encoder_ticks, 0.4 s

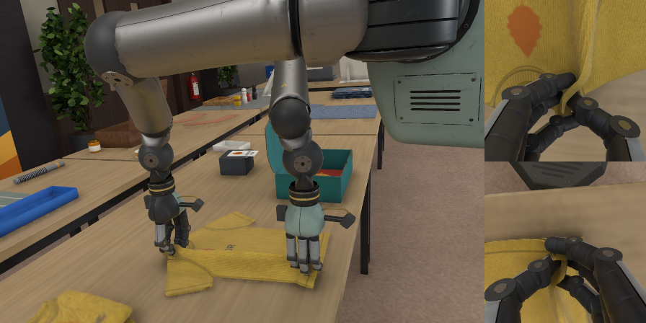R joints 86 -9 -118 111 -65 -14 104, 279 70 38, 0 2 -100, -24 97 2, 0, tips 0 -13 143, 23 -10 139, 0 5 148, -23 -8 143. L joints 91 19 -123 75 -56 9 73, 596 149 40, 1 -2 -100, -24 97 -2, 1, tips 0 9 144, 23 1 144, 0 -9 148, -23 13 139. Torso joints 773. Base. Camera -31 655 480, 58 -76 -30, -80 -59 -9
3022,1948,706,3308,1311,1889,3227,0,0,-13,143,23,-10,139,0,5,148,-23,-8,143,3080,2262,643,2900,1407,2150,2874,1,0,9,144,23,1,144,0,-9,148,-23,13,139,773,0,0,2048

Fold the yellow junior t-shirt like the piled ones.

3083,1936,771,3353,1271,1948,3287,0,0,11,130,23,-11,139,0,-16,138,-23,-16,138,3143,2310,659,2979,1366,2160,2886,0,0,-17,127,23,12,138,0,13,138,-23,13,139,772,0,0,2048
